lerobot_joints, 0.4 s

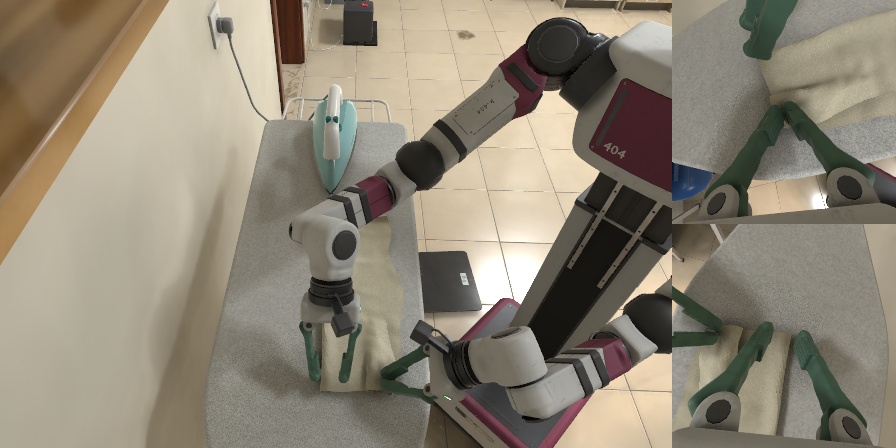R joints 51 21 42 -133 71 -49, 647 -157 936, 41 41 -82, 69 -72 -2, 28. L joints 40 -9 58 -152 57 -40, 576 -89 904, 46 -58 -67, -75 -66 6, 2. Torso joints 790. Camera 858 88 1642, -45 -49 -75, -74 68 0
{"right_j1.pos": 51.3, "right_j2.pos": 21.3, "right_j3.pos": 42.0, "right_j4.pos": -133.4, "right_j5.pos": 70.6, "right_j6.pos": -49.1, "right_grip.pos": 28, "left_j1.pos": 39.5, "left_j2.pos": -8.6, "left_j3.pos": 57.7, "left_j4.pos": -151.9, "left_j5.pos": 57.3, "left_j6.pos": -39.7, "left_grip.pos": 2, "t1.pos": 790.2}

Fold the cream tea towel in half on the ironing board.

{"right_j1.pos": 51.5, "right_j2.pos": 20.8, "right_j3.pos": 38.5, "right_j4.pos": -132.9, "right_j5.pos": 68.1, "right_j6.pos": -51.3, "right_grip.pos": 28, "left_j1.pos": 40.0, "left_j2.pos": -8.3, "left_j3.pos": 56.4, "left_j4.pos": -151.2, "left_j5.pos": 56.6, "left_j6.pos": -40.2, "left_grip.pos": 30, "t1.pos": 790.2}
